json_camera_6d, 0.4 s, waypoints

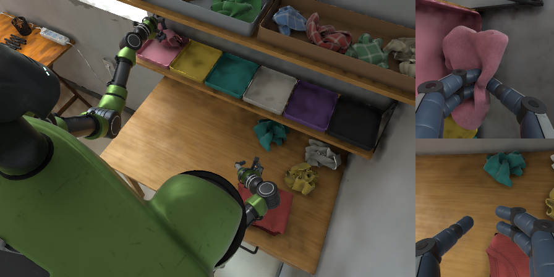R 176 112 1134, 15 -29 95, 96 28 -7, 28, tips 0 -23 146, 12 22 146, -12 22 146. L -201 -498 1222, 36 -29 89, 32 -85 -41, 3, tips 0 7 145, 12 -12 145, -12 -15 145. Base. Camera 2017, 1 -50 -86
{"right": {"position": [0.176, 0.112, 1.134], "rotation": [0.240, -0.918, -0.317, 0.959, 0.275, -0.072], "gripper": 0.028, "thumb": [0.000, -0.023, 0.146], "index": [0.012, 0.022, 0.146], "middle": [-0.012, 0.022, 0.146]}, "left": {"position": [-0.201, -0.498, 1.222], "rotation": [-0.875, -0.435, 0.212, 0.323, -0.852, -0.412], "gripper": 0.003, "thumb": [0.000, 0.007, 0.145], "index": [0.012, -0.012, 0.145], "middle": [-0.012, -0.015, 0.145]}, "base": [0.000, 0.000, 0.000]}

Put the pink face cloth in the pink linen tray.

{"right": {"position": [0.176, 0.112, 1.134], "rotation": [0.239, -0.918, -0.317, 0.959, 0.275, -0.072], "gripper": 0.028, "thumb": [0.000, -0.023, 0.146], "index": [0.012, 0.022, 0.147], "middle": [-0.012, 0.022, 0.147]}, "left": {"position": [-0.215, -0.461, 1.233], "rotation": [-0.874, -0.436, 0.216, 0.365, -0.881, -0.302], "gripper": 0.000, "thumb": [0.000, -0.009, 0.135], "index": [0.012, 0.000, 0.140], "middle": [-0.012, -0.003, 0.141]}, "base": [0.000, 0.000, 0.000]}
